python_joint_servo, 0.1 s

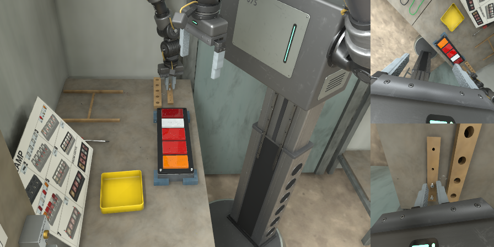R joints 16 80 -124 98 18 -17 19, 6 -571 34, 0 0 -100, 95 -31 0, 21. L joints 138 -4 -97 118 -55 36 -139, 314 -40 541, 0 0 -100, 0 -100 0, 110. Torso joints 944. Base. Camera 795 490 967, -49 -57 -66, -79 61 6
right.servo_j([0.282, 1.395, -2.165, 1.706, 0.317, -0.297, 0.326])
right.gripper.move(0.021)
left.servo_j([2.400, -0.074, -1.693, 2.061, -0.958, 0.625, -2.427])
left.gripper.move(0.110)
torso.move(0.944)
base.move(0.000, 0.000, 0.000)

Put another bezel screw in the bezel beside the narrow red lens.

right.servo_j([0.277, 1.383, -2.163, 1.692, 0.318, -0.296, 0.333])
